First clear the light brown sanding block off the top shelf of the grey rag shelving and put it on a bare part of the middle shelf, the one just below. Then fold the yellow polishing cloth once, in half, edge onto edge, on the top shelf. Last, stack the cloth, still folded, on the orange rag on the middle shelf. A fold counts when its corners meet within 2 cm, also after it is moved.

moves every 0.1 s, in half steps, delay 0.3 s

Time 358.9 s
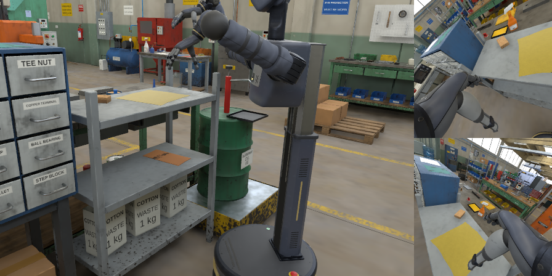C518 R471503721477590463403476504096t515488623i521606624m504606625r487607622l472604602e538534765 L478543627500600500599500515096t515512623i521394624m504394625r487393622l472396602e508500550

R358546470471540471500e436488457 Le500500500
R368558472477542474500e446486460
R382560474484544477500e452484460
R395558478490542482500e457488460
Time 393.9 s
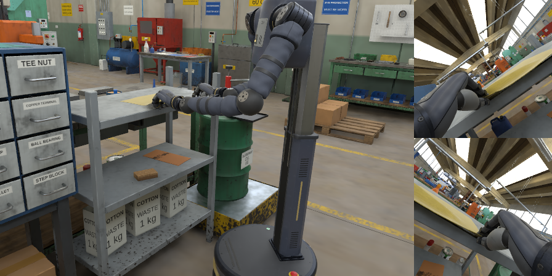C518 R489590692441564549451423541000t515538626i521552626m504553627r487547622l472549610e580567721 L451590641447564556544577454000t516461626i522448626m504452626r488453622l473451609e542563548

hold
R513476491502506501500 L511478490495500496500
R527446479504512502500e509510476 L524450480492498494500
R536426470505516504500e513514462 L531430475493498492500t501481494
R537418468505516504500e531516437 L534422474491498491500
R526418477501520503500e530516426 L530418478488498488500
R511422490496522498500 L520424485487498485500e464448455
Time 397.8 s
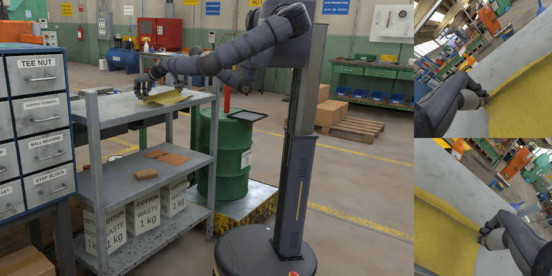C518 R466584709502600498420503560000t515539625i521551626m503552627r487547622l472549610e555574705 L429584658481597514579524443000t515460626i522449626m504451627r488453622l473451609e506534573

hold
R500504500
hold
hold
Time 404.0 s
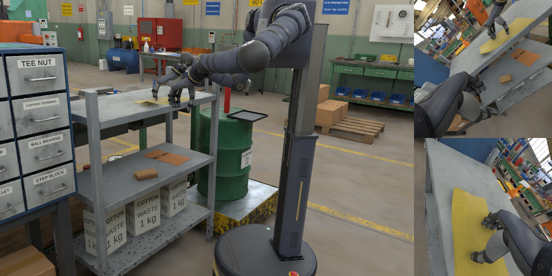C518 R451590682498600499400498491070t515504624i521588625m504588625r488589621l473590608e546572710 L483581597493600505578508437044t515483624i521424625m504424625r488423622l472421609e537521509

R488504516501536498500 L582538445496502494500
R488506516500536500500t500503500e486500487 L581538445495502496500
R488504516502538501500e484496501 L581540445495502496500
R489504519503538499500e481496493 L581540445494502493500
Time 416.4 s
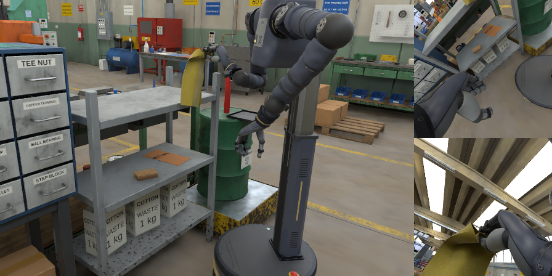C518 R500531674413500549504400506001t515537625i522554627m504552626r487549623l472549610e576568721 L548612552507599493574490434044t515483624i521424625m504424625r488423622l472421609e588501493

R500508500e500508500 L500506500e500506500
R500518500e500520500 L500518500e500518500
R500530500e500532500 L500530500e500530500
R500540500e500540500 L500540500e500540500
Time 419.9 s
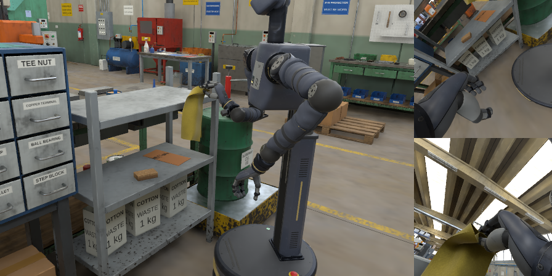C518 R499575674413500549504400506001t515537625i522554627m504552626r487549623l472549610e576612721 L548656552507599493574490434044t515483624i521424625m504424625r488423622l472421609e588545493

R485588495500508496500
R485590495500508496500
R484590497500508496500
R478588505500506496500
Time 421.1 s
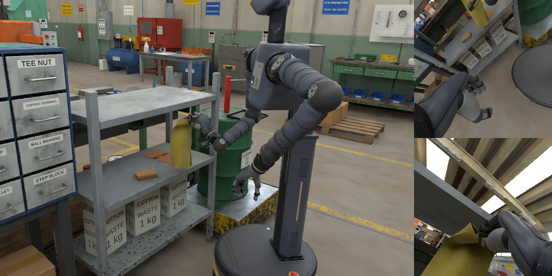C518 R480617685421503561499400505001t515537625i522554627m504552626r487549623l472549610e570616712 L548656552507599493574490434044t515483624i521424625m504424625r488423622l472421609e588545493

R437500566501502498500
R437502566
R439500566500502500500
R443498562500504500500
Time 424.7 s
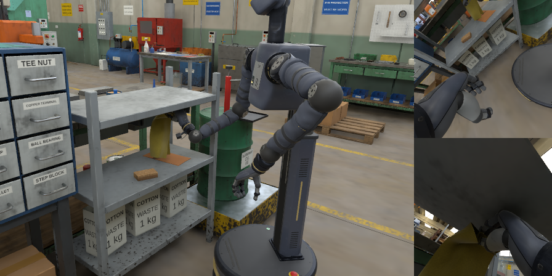C518 R451617716423504563498400504001t515537625i522554627m504552626r487549623l472549610e553611723 L548656552507599493574490434044t515483624i521424625m504424625r488423622l472421609e588545493

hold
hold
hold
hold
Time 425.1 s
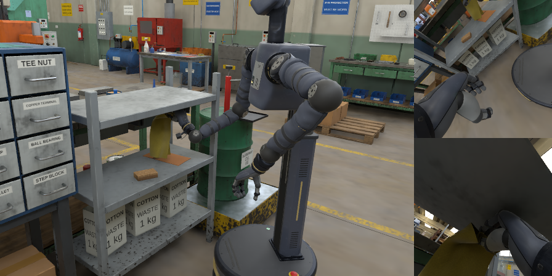C518 R451617716423504563498400504001t515537625i522554627m504552626r487549623l472549610e553611723 L548656552507599493574490434044t515483624i521424625m504424625r488423622l472421609e588545493

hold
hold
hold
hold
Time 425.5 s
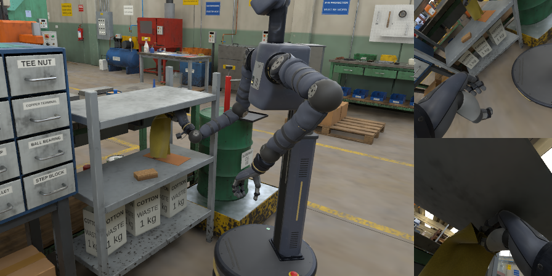C518 R451617716423504563498400504001t515537625i522554627m504552626r487549623l472549610e553611723 L548656552507599493574490434044t515483624i521424625m504424625r488423622l472421609e588545493

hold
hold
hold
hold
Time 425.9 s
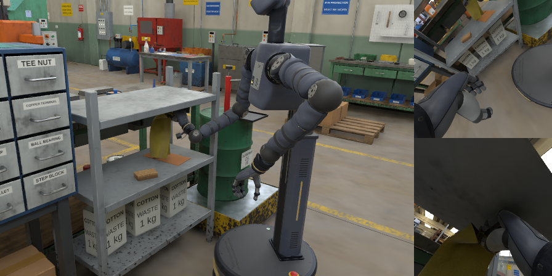C518 R451617716423504563498400504001t515537625i522554627m504552626r487549623l472549610e553611723 L548656552507599493574490434044t515483624i521424625m504424625r488423622l472421609e588545493

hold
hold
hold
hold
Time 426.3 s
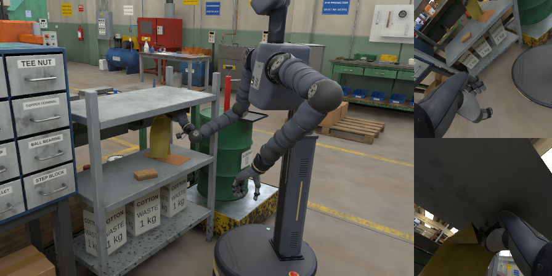C518 R451617716423504563498400504001t515537625i522554627m504552626r487549623l472549610e553611723 L548656552507599493574490434044t515483624i521424625m504424625r488423622l472421609e588545493

Re511508485
Re526518468
Re532522455
Re532522451
Re528520449
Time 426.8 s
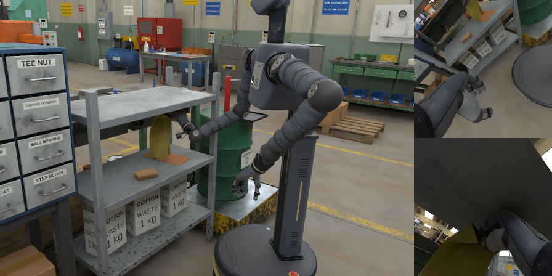C518 R451617716423504563498400504001t515537625i522554627m504552626r487549623l472549610e554612722 L548656552507599493574490434044t515483624i521424625m504424625r488423622l472421609e588545493

Re526518448
R500500500e517512459
Re508504482
hold
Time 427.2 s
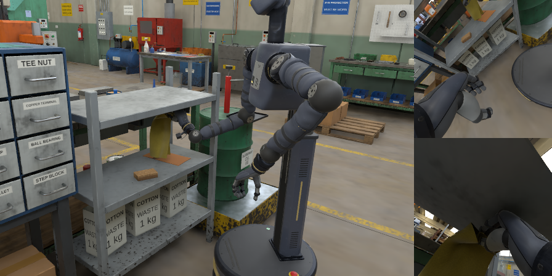C518 R451617716423504563498400504001t515537625i522554627m504552626r487549623l472549610e561616712 L548656552507599493574490434044t515483624i521424625m504424625r488423622l472421609e588545493

hold
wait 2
R480496519
R458492543500502500500
R449492554501502498500
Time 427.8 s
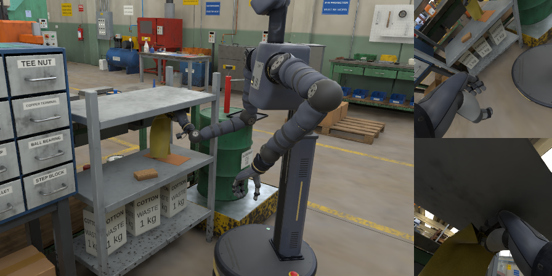C518 R451617716423504563498400504001t515537625i522554627m504552626r487549623l472549610e563618707 L548656552507599493574490434044t515483624i521424625m504424625r488423622l472421609e588545493

R448496555501502498500
R447496557
R445498556500502500500
R445500556
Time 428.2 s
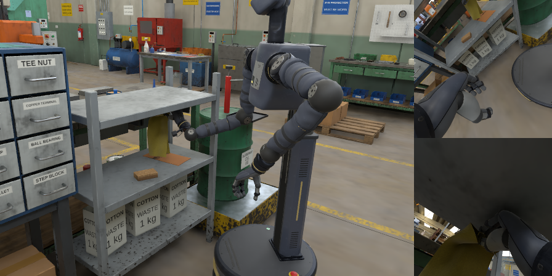C518 R444616723423504564498400503001t515537625i522554627m504552626r487549623l472549610e557617709 L548656552507599493574490434044t515483624i521424625m504424625r488423622l472421609e588545493

R446500555501502498500
R452500553
R458500544500502500500
R475500526
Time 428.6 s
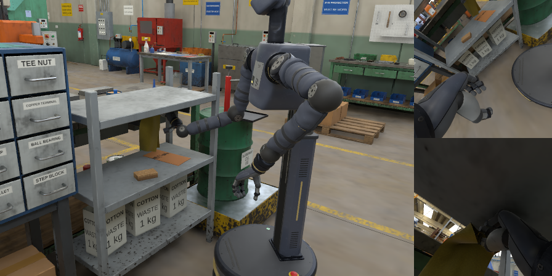C518 R432616736424503565498400503001t515537625i522554627m504552626r487549623l472549610e545614713 L548656552507599493574490434044t515483624i521424625m504424625r488423622l472421609e588545493

hold
hold
hold
hold
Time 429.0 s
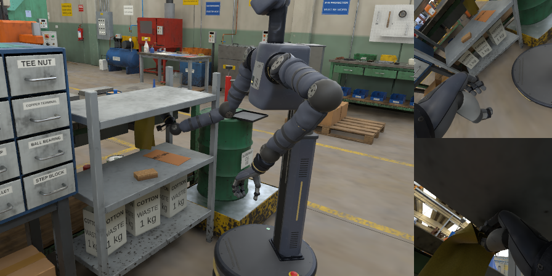C518 R423616745425503566498400503001t515537625i522554627m504552626r487549623l472549610e534610715 L548656552507599493574490434044t515483624i521424625m504424625r488423622l472421609e588545493

R500500500
hold
hold
hold
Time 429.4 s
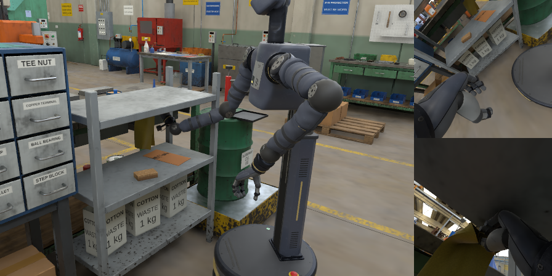C518 R423616745425503566498400503001t515537625i522554627m504552626r487549623l472549610e534610715 L548656552507599493574490434044t515483624i521424625m504424625r488423622l472421609e588545493

hold
hold
hold
hold
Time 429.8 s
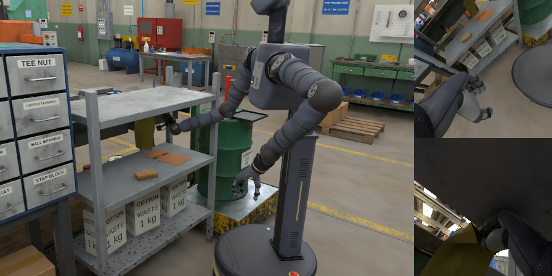C518 R423616745425504566498400503001t515537625i522554627m504552626r487549623l472549610e534610715 L548656552507599493574490434044t515483624i521424625m504424625r488423622l472421609e588545493

hold
hold
hold
R505502498
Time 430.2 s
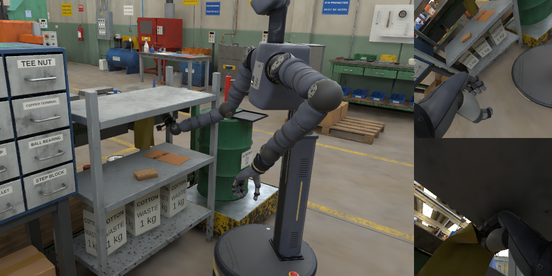C518 R423616745425504566498400503001t515537625i522554627m504552626r487549623l472549610e534610715 L548656552507599493574490434044t515483624i521424625m504424625r488423622l472421609e588545493

R524518487497498497500
R547538473496496494500e553522494
R562548467494494493500e566524491
R565552464493494492500
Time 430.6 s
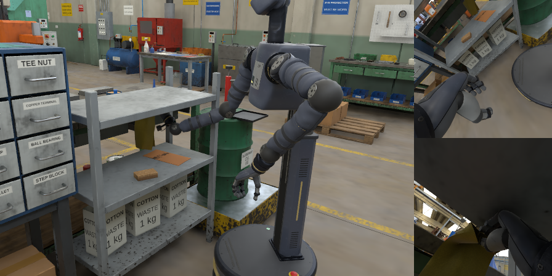C518 R424616745425504566498400503001t515537625i522554627m504552626r487549623l472549610e535610715 L548656552507599493574490434044t515483624i521424625m504424625r488423622l472421609e588545493

R563556463492494490500
R563560463492494488500
R564560466491494487500
R564560466489494486500
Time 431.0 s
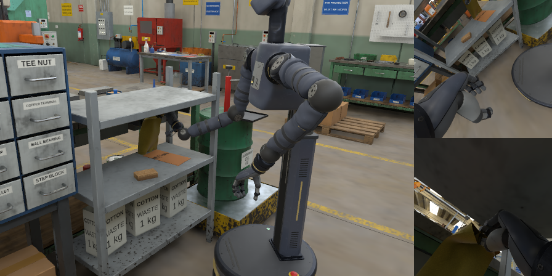C518 R435626738423511563492401507001t515537625i522554627m504552626r487549623l472549610e548615714 L548656552507599493574490434044t515483624i521424625m504424625r488423622l472421609e588545493

R562562465489494486500
R560564466488494483500
R557566467484494477500
R554568468482494472500e558498485
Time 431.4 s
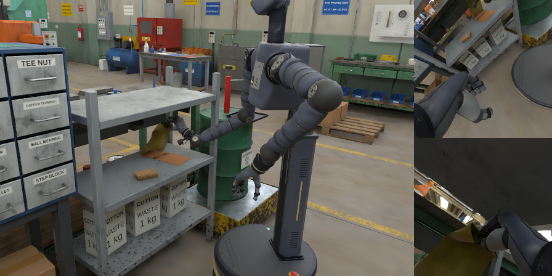C518 R450640730422523558481403514001t515537625i522554627m504552626r487549623l472549610e562616712 L548656552507599493574490434044t515483624i521424625m504424625r488423622l472421609e588545493

R554568470482494472500
R553566471482494472500
R545564474483496475500
R539560476486496478500
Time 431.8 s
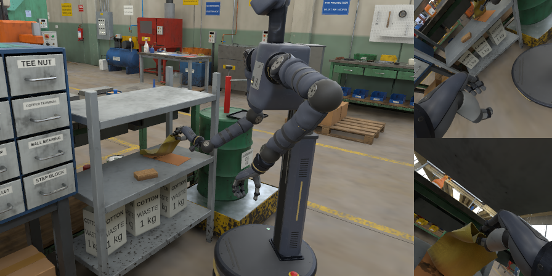C518 R462655722425542551465409523001t515537625i522554626m504552626r487549622l472549610e574616710 L548656552507599493574490434044t515483624i521424625m504424625r488423622l472421609e588545493

R533554480489496482500
R529550485490498484500
R526550486491498485500
R524546487492498488500
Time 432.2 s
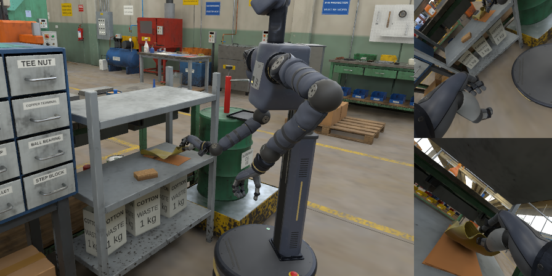C518 R473670716433561541448421532001t515537625i522554626m504552626r487549622l472549610e582615708 L548656552507599493574490434044t515483624i521424625m504424625r488423622l472421609e588545493

R515526491495498491500
hold
R500500500
hold
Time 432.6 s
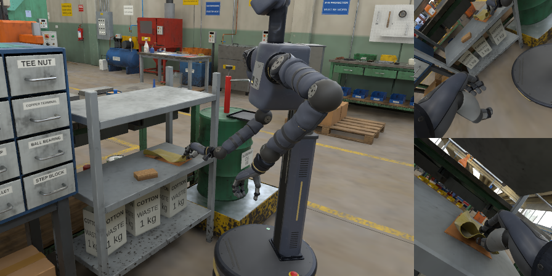C518 R479681713439571536439429536001t515537625i522553626m504552626r487548622l472549610e584615706 L548656552507599493574490434044t515483624i521424625m504424625r488423622l472421609e588545493

Ri498491497
R497498501t501510496i499497498m500501499r500504500l499505500
R497496503t500497499i499508500m500511500r500511500l498513501
R496494505t500488499i500516499m500514499r500520500l499519501
R497494503t500485500i500517500m500514500l501515500
R495494502t500490500i500510499m500510500
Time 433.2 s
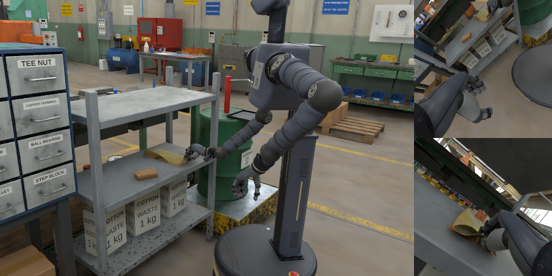C518 R480682712440572535438431536001t515536625i521554626m504552626r487549622l472550610e584615706 L548656552507599493574490434044t515483624i521424625m504424625r488423622l472421609e588545493

R495494502i500503500r500505500l502505499
R497494503t500498500
R497494503
R496494505
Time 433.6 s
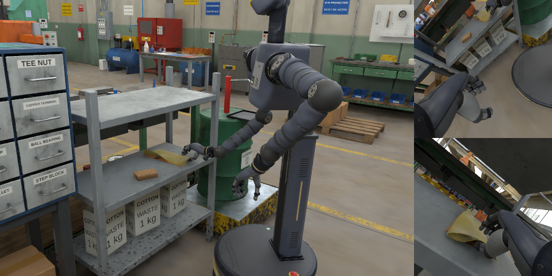C518 R479681713440572535438431537030t515525624i521570626m504568625r487569622l472569610e584615707 L548656552507599493574490434044t515483624i521424625m504424625r488423622l472421609e588545493

R496494505
R497496503
R501498498
R516498490
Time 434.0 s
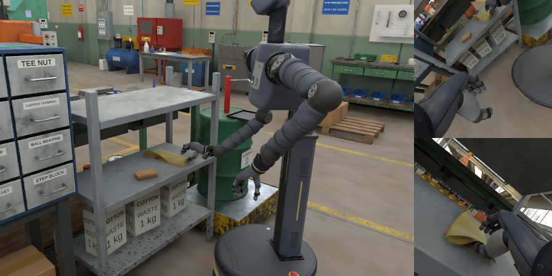C518 R478679713440572535438431537033t515523624i521571626m504571625r487571622l473572610e584615707 L548656552507599493574490434044t515483624i521424625m504424625r488423622l472421609e588545493

R531498481
R539498478e520490509
R539498478e519490511
R538498480
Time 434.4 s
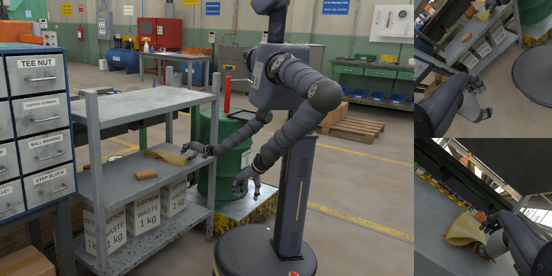C518 R479679713440572535438431537033t515523624i521571626m504571625r487571622l473572610e585615707 L548656552507599493574490434044t515483624i521424625m504424625r488423622l472421609e588545493

R533500480
R521500488
hold
R501500498
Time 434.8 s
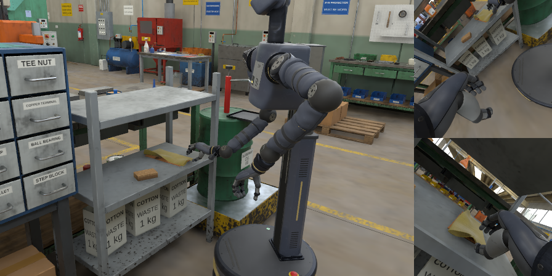C518 R487678708440572535438431537033t515523624i521571626m504571625r487571622l473572610e590613708 L548656552507599493574490434044t515483624i521424625m504424625r488423622l472421609e588545493

hold
hold
hold
R503464497497502501500t500496500i500504500m500504500r500504500l500505500
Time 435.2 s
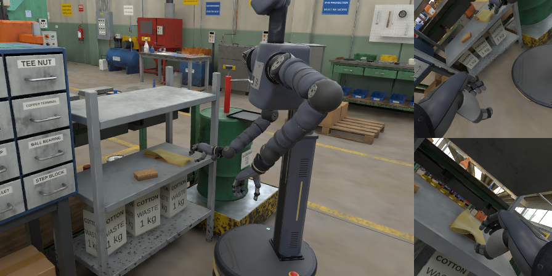C518 R490678706440572535438431536033t515523624i521571626m504571625r487571622l473572610e592612707 L548656552507599493574490434044t515483624i521424625m504424625r488423622l472421609e588545493

R505426494496504500500
R498404495486512496500t500489500i500511500m500511500r500511500l500511500e536482508
R486398498478522496500t500488500i500512500m500512500r500511500l500509500e514490513
R477398498472528494500e499500502
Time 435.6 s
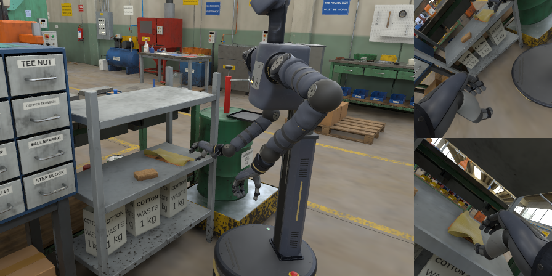C518 R490673706441573535438431538037t515521624i521573626m504573625r487574622l473575610e594611707 L548656552508599493574490434044t515483624i521424625m504424625r488423622l472421609e588545493

R476402500468530492500l500504500e483510494
R476408500470528493500e469516495
R480422500476522495500e461518498
R489456499486512496500l500501499e474512499
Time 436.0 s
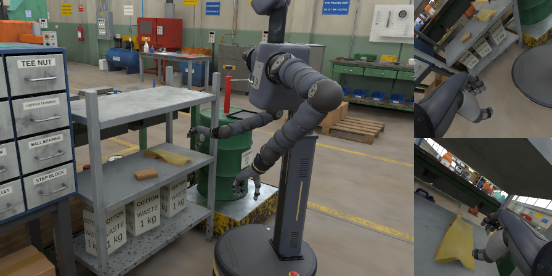C518 R487651705450581530444443560061t515509624i521585626m504585625r487585622l473585610e598609709 L548656552507599493574490434044t515483624i521424625m504424625r488423622l472421609e588545493

R496486500496504498500l500500499e489504499
Re497500501
hold
hold
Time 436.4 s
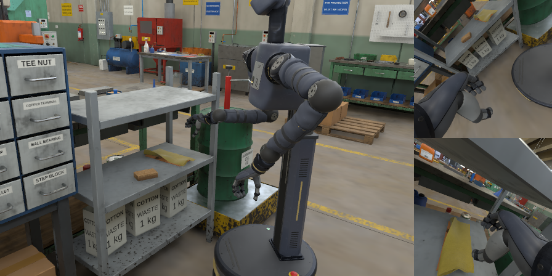C518 R484638705456587524451455574062t515508624i521585626m504586625r487585622l473588609e592612708 L548656552507599493574490434044t515483624i521424625m504424625r488423622l472421609e588545493

R500508500e500508500 L500508500e500508500
R500520500e500520500 L500520500e500520500
R500532500e500532500 L500532500e500532500
R500542500e501538498 L500542500e500542500
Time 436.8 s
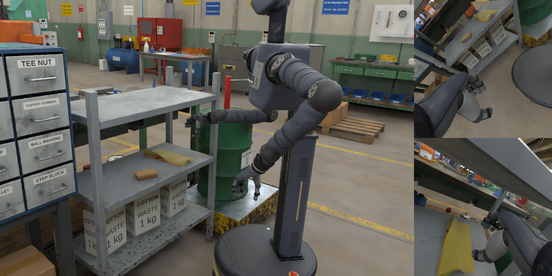C518 R484638705456586524451454574063t515508624i521585626m504586625r487585622l473588609e592612708 L548656552507599493574490434044t515483624i521424625m504424625r488423622l472421609e588545493

R500552500e501540498 L500552500e496550500
R500548500e501540498 L500548500e496546500
R500540500e500540500 L498540499e500540500
R502538501e500540500 L500538500e502538501
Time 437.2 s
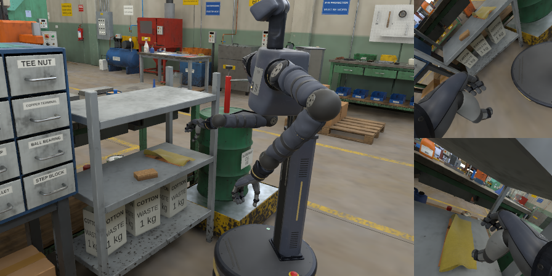C518 R484647705456586524451454574063t515508624i521585626m504586625r487585622l473588609e592618708 L548664552508599493574490434044t515483624i521424625m504424625r488423622l472421609e588551493

R502540501e500540500 L502538501e500540500
R500540500e500540500 L500538500e500540500
R500538500e498540499 L500538500e500540500
R500540500e498540499 L502540501e500540500
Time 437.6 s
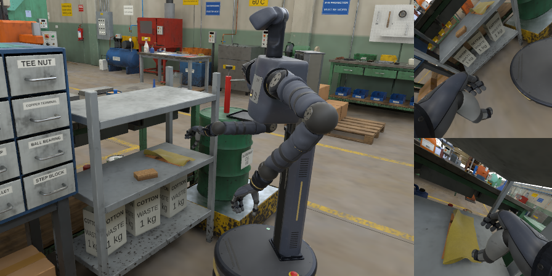C518 R484656705456586524451454574063t515508624i521585626m504586625r487585622l473588609e592627708 L548674552508599493574490434044t515483624i521424625m504424625r488423622l472421609e587561493

R500540500e500540500 L500540500e500540500
R500538500e500540500 L500540500e500540500
R500538500e500540500 L500538500e500540500
R500534500e497540501 L500532500e504534500
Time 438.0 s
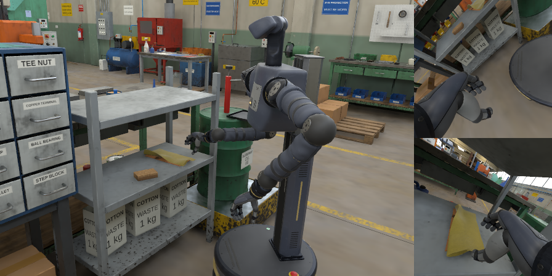C518 R484666705456586524451454574063t515508624i521585626m504586625r487585622l473588609e592638708 L548683552507599493574490434044t515483624i521424625m504424625r488423622l472421609e587572493

R500522500e497536501 L500522500e507524499
hold
hold
hold
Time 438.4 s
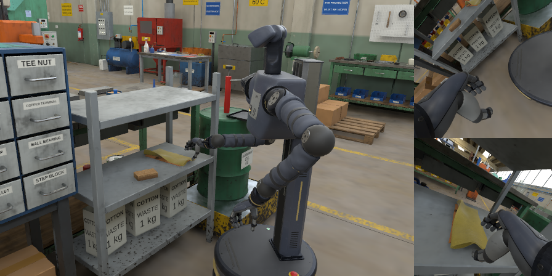C518 R484673705456586525451454574063t515508624i521585626m504585625r487585622l473588609e592645708 L548690552508599493574490434044t515483624i521424625m504424625r488423622l472421609e587578493

hold
hold
R470502513494510499500e463516494
R440502525486522498500e419526498
R423500533484528497500e399528489
